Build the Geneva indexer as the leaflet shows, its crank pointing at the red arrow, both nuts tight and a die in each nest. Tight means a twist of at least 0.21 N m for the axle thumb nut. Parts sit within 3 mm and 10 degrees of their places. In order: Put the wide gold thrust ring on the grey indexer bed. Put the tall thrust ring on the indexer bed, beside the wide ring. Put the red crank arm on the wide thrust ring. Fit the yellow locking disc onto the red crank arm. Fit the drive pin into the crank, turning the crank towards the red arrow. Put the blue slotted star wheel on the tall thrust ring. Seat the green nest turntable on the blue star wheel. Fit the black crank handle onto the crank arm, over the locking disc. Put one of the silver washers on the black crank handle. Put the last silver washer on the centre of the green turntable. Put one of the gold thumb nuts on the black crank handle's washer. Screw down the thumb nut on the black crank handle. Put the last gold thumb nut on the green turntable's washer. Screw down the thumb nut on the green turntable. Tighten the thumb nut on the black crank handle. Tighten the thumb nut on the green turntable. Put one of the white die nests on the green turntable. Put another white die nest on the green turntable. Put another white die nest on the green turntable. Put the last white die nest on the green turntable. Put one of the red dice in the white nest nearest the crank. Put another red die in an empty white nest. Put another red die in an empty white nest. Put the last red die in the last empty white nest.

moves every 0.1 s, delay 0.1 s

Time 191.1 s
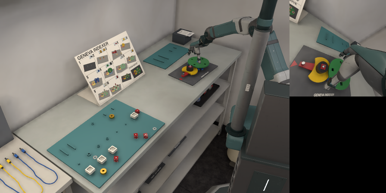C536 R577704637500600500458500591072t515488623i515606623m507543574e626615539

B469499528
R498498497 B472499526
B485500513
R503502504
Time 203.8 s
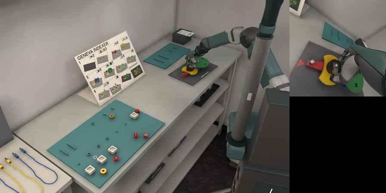C536 R573720635500600500461500592016t517525607i517569608m507543571e619626538

R502482501
R504475502500501500500
R508475504
R513484505500502500500
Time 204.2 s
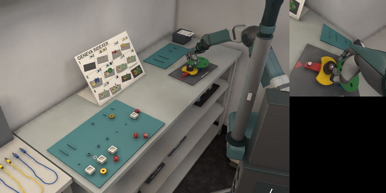C536 R574713635500600500461500592016t517525606i517569607m507543574e620623536

R513493506500502500500
R509498504499502500500
R504499502
R502499501
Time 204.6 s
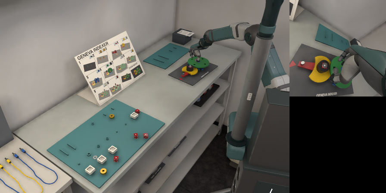C536 R578708637500600500464500593016t517525606i517569607m507543574e622622536

hold
hold
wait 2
B500500503
B500500514
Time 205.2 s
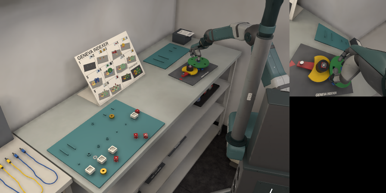C536 R579708637500600500464500593016t517525606i517569607m507543574e622622536

B499500530
R499500499 B499500545
R499500499 B499500557
R499500499 B499500567
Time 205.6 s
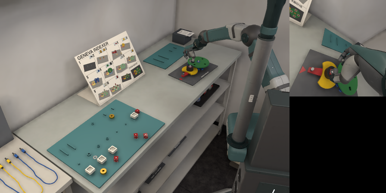C536 R565708632500600500457500590016t517525606i517569607m507543574e617622534

B498500572
B498500574
B498500572
B498500566
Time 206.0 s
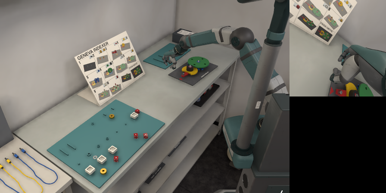C536 R532708612500600499439500579016t517525606i517569607m507543574e603622527

B499500557
B499500544
R500500501 B499500530
R501500501 B499500514
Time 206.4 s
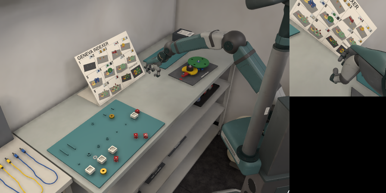C536 R508708591500600500427500568016t517525606i517569607m507543574e592622519

R502500501
R501500501
hold
hold
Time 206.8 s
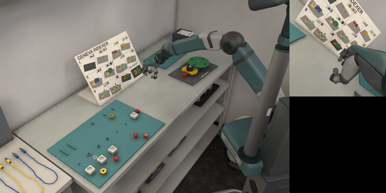C536 R506708588500600500425500566016t517525606i517569607m507543574e591622518

hold
R495501489500497500500t500499500
R488503476501494500500
R481504462501491499500
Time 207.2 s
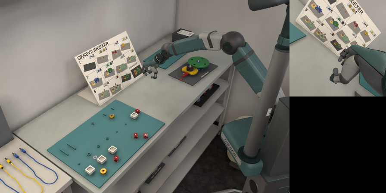C536 R505708586500600500424500565016t517525606i517569607m507543574e591621517

R477506453501489499500
R475506449502488499500
R474506448502488499500
R474506448501488499500
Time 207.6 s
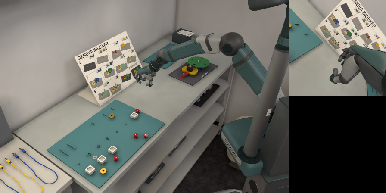C536 R496711568501600502415500553017t517524606i517569607m507543574e588620510

R474507448501488499500
R474506447502488500500
R474506447502488500500
R474506447502488500500
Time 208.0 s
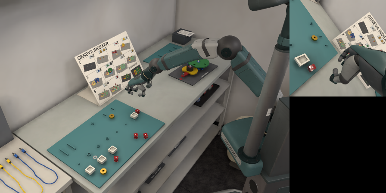C536 R485713547502600505407500537017t517524606i517569607m507543574e583620503

R474506447502488500500
R474506447502488499500
R475506447502488499500
R475506448502488500500
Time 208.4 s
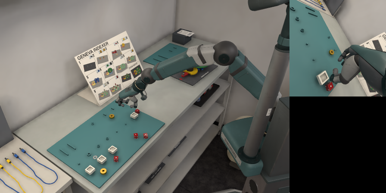C536 R474716526502600508402500519017t517524606i517569607m507543574e577623496

R475507447502488500500
R475507447501489500500
R475506447501489501500
R475506447502489501500
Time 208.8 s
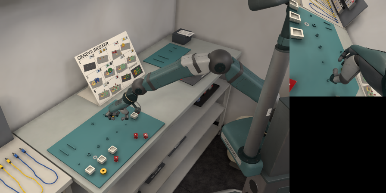C536 R464719505501599511400500502017t517524606i517569607m507543574e571628488

R475506447502489501500
R475506448502489500500
R475506448502489500500
R475507448502490501500
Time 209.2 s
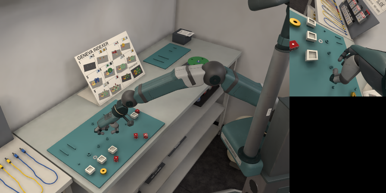C536 R453721483498599514401501486017t517524606i517569607m507543574e564637480

R477507450501491501500
R483508461501493501500
R489509475501495501500
R495508488
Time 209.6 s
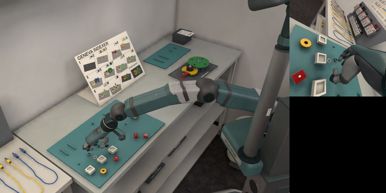C536 R444724465497599516404501474017t517524606i517569607m507543574e558651472

R498506495
hold
R500501500
hold
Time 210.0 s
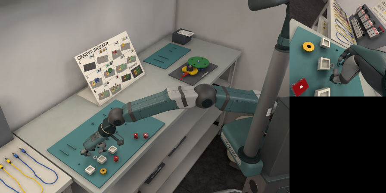C536 R442727461495599516404501471017t517524606i517569607m507543574e557655470

hold
hold
R500504499
R500509499
R500511499
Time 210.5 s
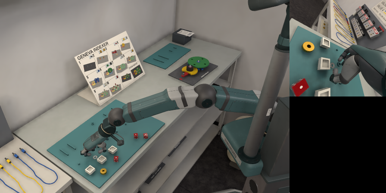C536 R441728460495599516404500471017t517524606i517569607m507543574e556656470

R501509500
R501506500
R500504500
hold
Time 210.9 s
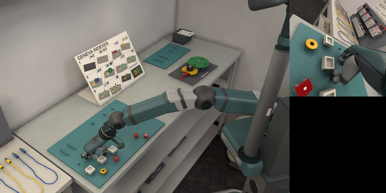C536 R442732460495599516404500471017t517524606i517569607m507543574e556657470

Ri500501501
Rt500505500i500496501
hold
Rt501504500i501496501
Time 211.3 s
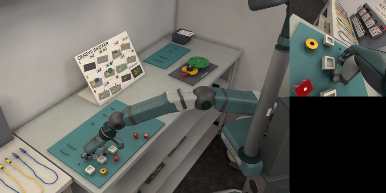C536 R441732460495599516404500471014t517526606i517567607m507543574e556658470

Rt501503500i501495500
hold
Rt500502500i500495500
Rt500502500i500496501
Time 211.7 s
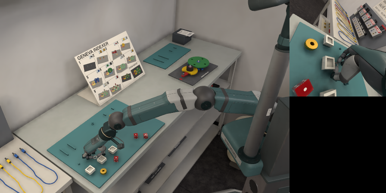C536 R441732460495599516404500471008t518530607i518562607m507543574e556658470

Rt500503500i500496501
Rt500500499i500499500
Rt500502498i500498498m500500497
hold
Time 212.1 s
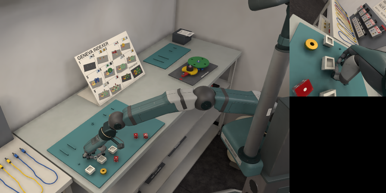C536 R441732460495599516404500471006t518530607i518559608m507543574e556658470

Rt500504499i500496499m500500497
Ri501496499m500500497
Rm500500497
Rt500503498m500500497
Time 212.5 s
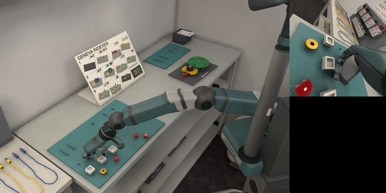C536 R441732460495599516404500471006t518531607i518560608m507543569e556658470

R500500501
R501495500m500500497
R501486501
R505469507
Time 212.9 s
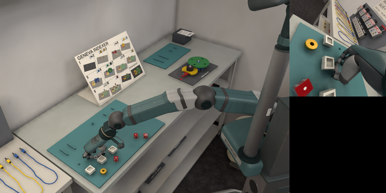C536 R442731460495599516404500471005t518532607i518560608m507544566e556657470

R512458516500502500500
R521464528500504500500m500501499
R529478538500506500500
R533490543500507499500
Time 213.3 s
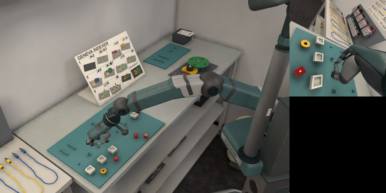C536 R448717469495598517403500474006t518532607i518560608m507544565e561643473

R534496545500507499500
R534499546500507499500
R534499546500507499500
R534499547500508500500
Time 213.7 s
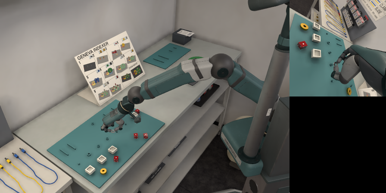C536 R462715487497599517401500485006t518532607i518560608m507544564e571627480

R534499547500508500500
R534499546500508499500
R534499546500509499500
R534499547500509499500
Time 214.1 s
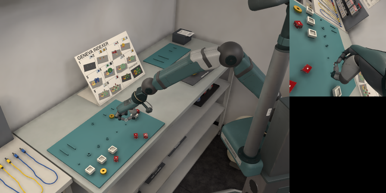C536 R477715506499599517400500497006t518532607i518560608m507544564e580618487

R534499547500509499500
R534499547500509499500
R535499547500510500500
R535499548500510500500
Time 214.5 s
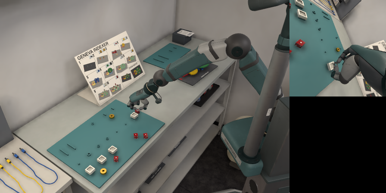C536 R491714525502599517401500511006t518532607i518560608m507544564e588613493

R535499548500510499500
R535499547500510499500
R535499547500511500500
R534498547500511500500
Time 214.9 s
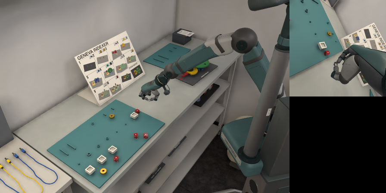C536 R506714544505599516403500526006t518532607i518560608m507544564e595609498

R535499547500511499500
R535499548501511499500
R536499548501511500500
R536499547501511500500
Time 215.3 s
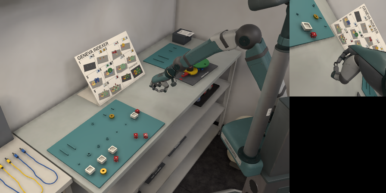C536 R520713563507599515409500541006t518532607i518560608m507544564e600608503

R536499547500511500500t500502499i501495497
R536499548500511499500
R536500548500511499500
R536499547501511500500
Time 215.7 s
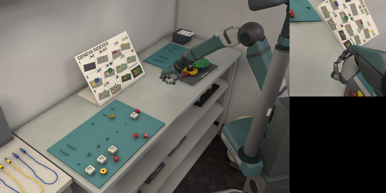C536 R535713582510599513417501555006t518531607i519560608m507544564e605608510

R536499546501510500500
R536499546501510500500
R536499547500510500500
R536499547500510500500
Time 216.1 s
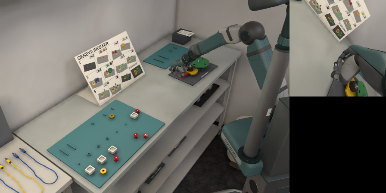C536 R548713598511599512425500566006t518531607i519560608m507544564e609610517

R536499546500510500500
R536499546501509500500
R536499546501509500500
R536499546500509500500
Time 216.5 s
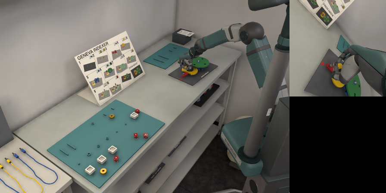C536 R564713620513599510436500577006t518531607i519560608m507544564e612615525

R536499546500508500500
R536499546501508500500
R536499546501508500500
R536500546501508500500
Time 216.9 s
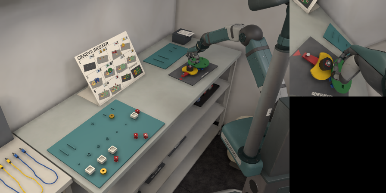C536 R578712639514599508447501585006t518531607i519560608m507544564e616622535

R534502542501507500500
R523507528
R512512513501502500500
R504511504
